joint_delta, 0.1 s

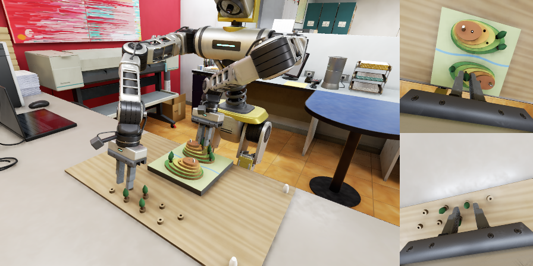R joints 82 6 -112 55 -94 60 -126, 575 -48 80, 20 0 -98, 0 -100 1, 32. L joints 91 9 -121 127 -119 72 -54, 267 22 109, 20 0 -98, 0 -100 0, 15. Torso joints 440. Base. Camera 894 417 496, -76 -50 -43, -56 82 4

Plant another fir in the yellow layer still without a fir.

R489494498485498492495500 L498500498496498498498493 B500500500
